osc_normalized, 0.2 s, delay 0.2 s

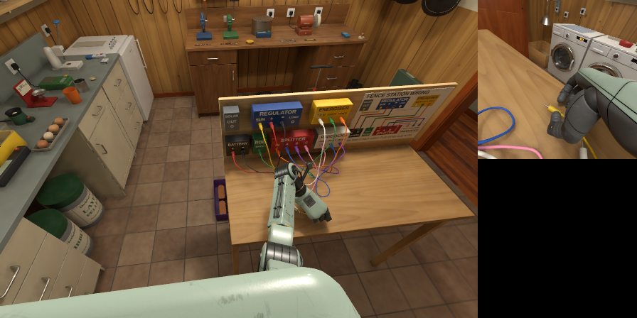R 429 480 16, 38 15 -91, 41 -91 2, 12, tips 22 34 129, 23 78 130, 8 52 90, -14 48 80. Base. Head 83 48. Camera 39 78 847, 8 66 -74, 99 -12 0

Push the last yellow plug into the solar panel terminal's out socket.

[0.001, -0.002, -0.038, -0.004, 0.000, -0.006, 0.79, 0.000, 0.000, 0.000, 0.000, 0.000, 0.000, 0.000, 0.000, 0.000, 0.000, 0.000, 0.000, 0.000, 0.000, 0.000, 0.000, 0.000]
